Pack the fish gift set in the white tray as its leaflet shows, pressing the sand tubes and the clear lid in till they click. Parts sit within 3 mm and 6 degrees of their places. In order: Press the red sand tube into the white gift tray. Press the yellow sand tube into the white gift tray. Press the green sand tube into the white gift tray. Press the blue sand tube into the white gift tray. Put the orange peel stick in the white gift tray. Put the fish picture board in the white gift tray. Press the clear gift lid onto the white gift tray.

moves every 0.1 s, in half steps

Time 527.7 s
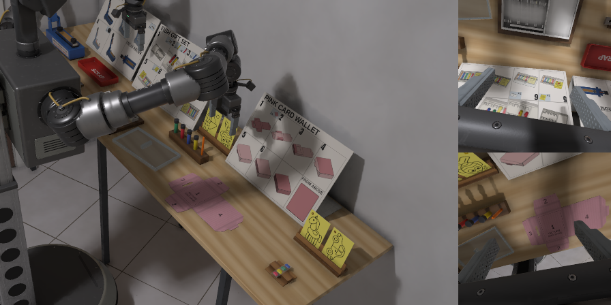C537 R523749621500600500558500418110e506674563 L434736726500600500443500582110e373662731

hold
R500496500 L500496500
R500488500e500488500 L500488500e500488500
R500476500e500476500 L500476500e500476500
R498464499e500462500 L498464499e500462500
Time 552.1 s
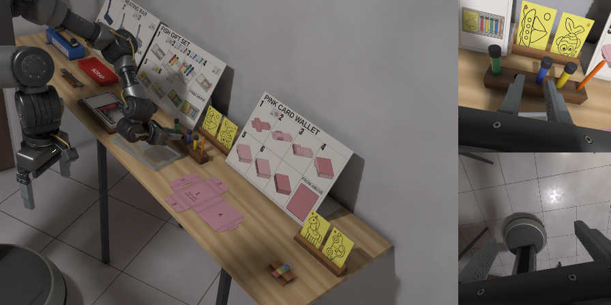C537 R426702470500600500462500408110e368626453 L487788654572538558563499422030e430715670

L561510455518496483500
L548508471510498487500
L529506487506500494500
L514504497
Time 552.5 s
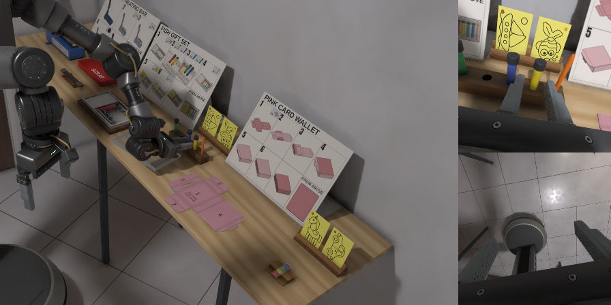C537 R426702469500600500462500408110e368626453 L497790647574526562564500423030e434717653

hold
hold
hold
L506504506
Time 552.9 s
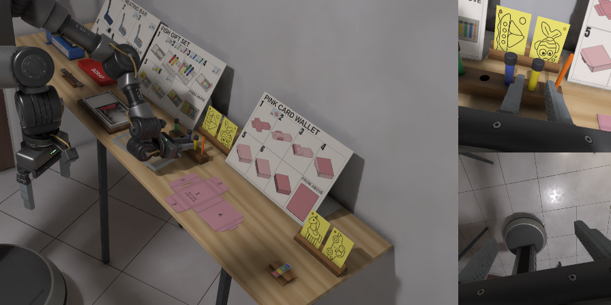C537 R426702470500600500462500408110e368626453 L498790647574526562564500423030e434717652

L513506513
L523508519
L527508521
L524506518
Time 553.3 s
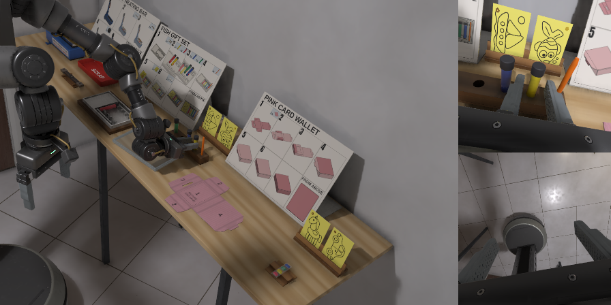C537 R426702470500600500462500408110e368626453 L502792651574526562564500423030e435716650

L516506512
L507504507
hold
L500498500
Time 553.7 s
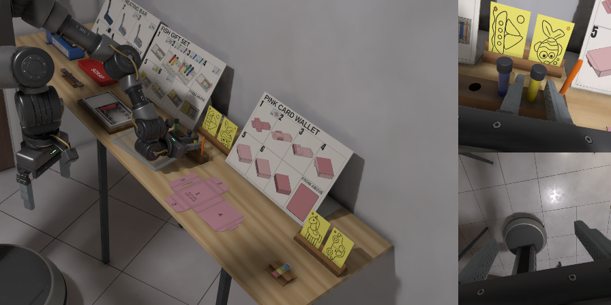C537 R426702470500600500462500408110e368626453 L504792652574526562564500423030e436716649

L500498500500500500470
hold
hold
hold
hold
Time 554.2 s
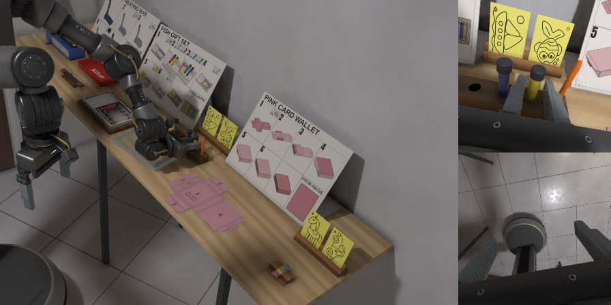C537 R426702470500600500462500408110e368626453 L504792652574526562564500423019e436716649

hold
hold
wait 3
L500484500
L498470499
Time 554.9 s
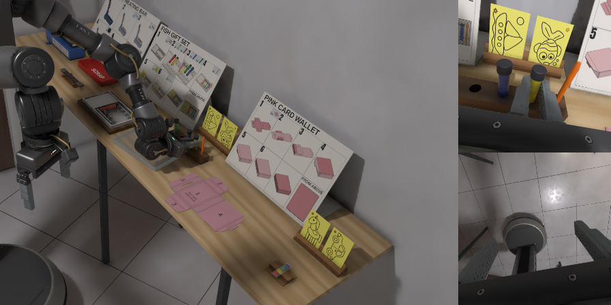C537 R426702469500600500462500408110e368626453 L504791652574526562564500423013e436715650

L497458498
L490458494
L477468481
L462482474499500502500
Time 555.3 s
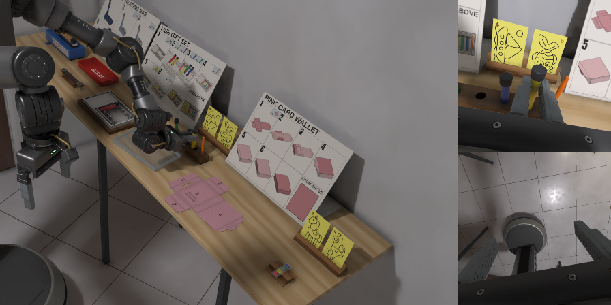C537 R426702470500600500462500408110e368626453 L501784650574526562564500423013e436713656

L455494482495502504500
L453498499491502506500
L451500522485504512500
L445502539481506519500
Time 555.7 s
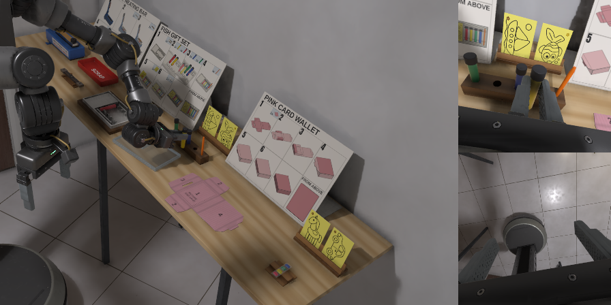C537 R426702469500600500462500408110e368626453 L491783650573536558562499422013e432715666

L442502556477508526500
L439502561473510528500
L437502564472512530500
L433502562474512531500
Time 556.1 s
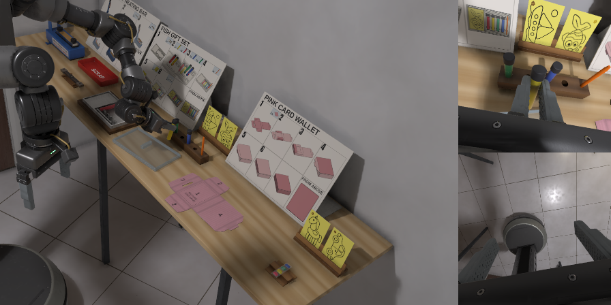C537 R426702470500600500462500408110e368626453 L479784662569557545557496418013e426707687

L432504564476510532500
L431506566474508534500
L429506564473508535500
L430504560473508535500
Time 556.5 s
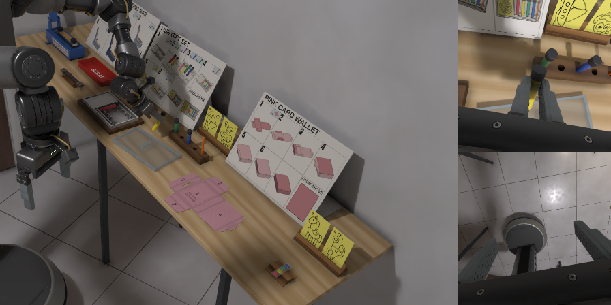C537 R426702470500600500462500408110e368627453 L466784674556577530553494416013e420690705

L429506555475506536500
L428508552476504535500
L430510548478500536500
L429510550480498537500
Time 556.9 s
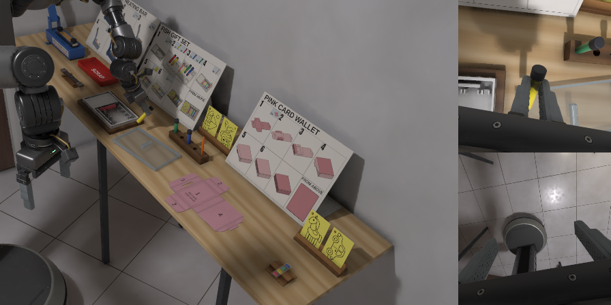C537 R426702470500600500462500408110e368626453 L453786684536592516553494416013e409679716

L429510550479496538500
L426510551480494537500
L426510548480492537500
L425512545480492537500
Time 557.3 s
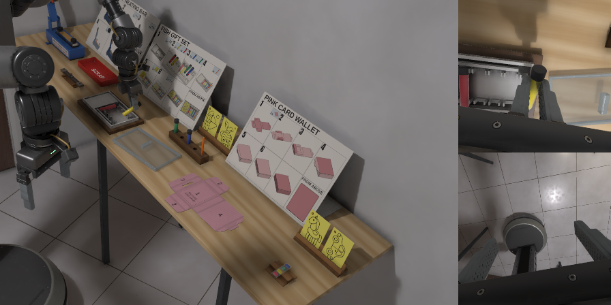C537 R426702470500600500462500408110e368626453 L438788694512599504558496419013e403672721

L426514544478492536500
L427516542479492534500
L431514539480494532500
L440514536482494529500
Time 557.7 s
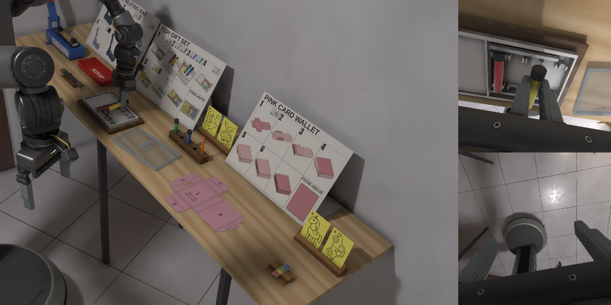C537 R426702470500600500462500408110e368626453 L425791702490599490562499422013e400670722

L453518530485496524500
L467522519491496515500
L481528512495498508500
L491528506
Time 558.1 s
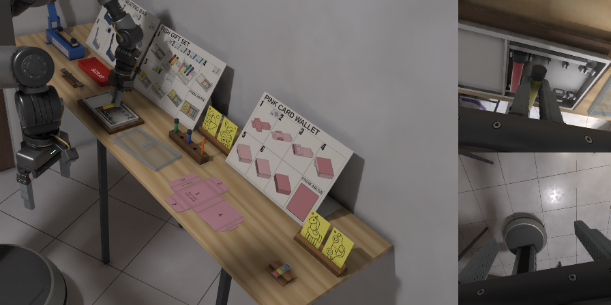C537 R426702470500600500462500408110e368626453 L419796705480597483564500423013e401673722

L499520502
hold
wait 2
L500504500
L500510500
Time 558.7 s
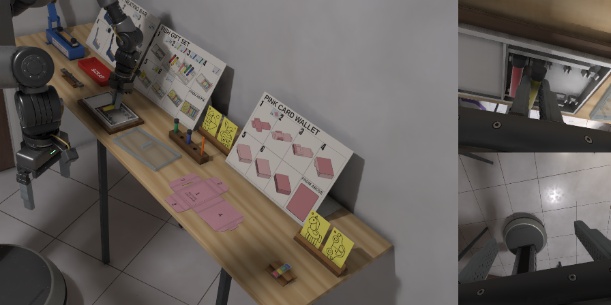C537 R426702470500600500462500408110e368626453 L419797706480597484564500423013e402675721

L498516499
L498518499
L498518499
L500514500
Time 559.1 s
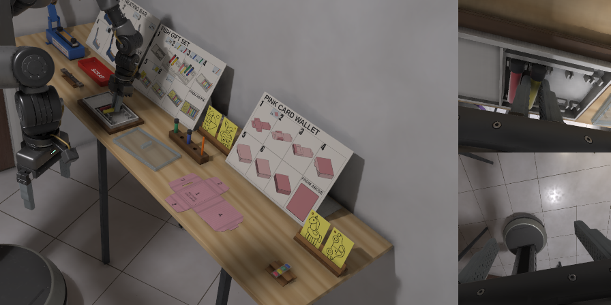C537 R426702470500600500462500408110e368626453 L419801705480597484564500423013e403678720

L501512498
L499510497
L499512497
L498514496
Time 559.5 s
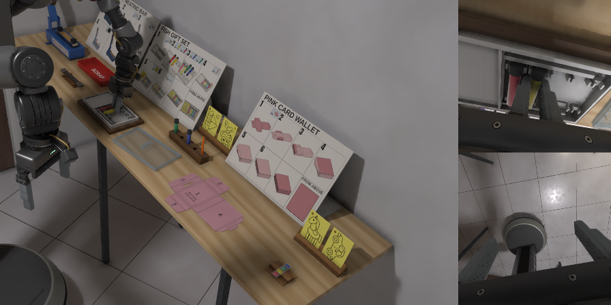C537 R425702469500600500462500408110e368626453 L419802706480597484564500423013e404679719

hold
hold
L499508497
L500504500
L500498500
